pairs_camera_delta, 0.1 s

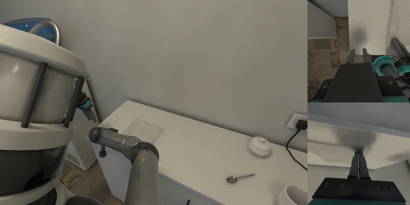R -174 199 868, 27 27 92, -92 -21 33, 2. L -339 92 861, 10 70 70, 92 20 -34, 25. Camera 676, -4 -81 -58

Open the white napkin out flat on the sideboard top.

R: position x=+1 y=-3 z=-1 rotation rx=-0.1 ry=+0.0 rz=+0.0 grip=-1 | L: position x=+0 y=+0 z=+0
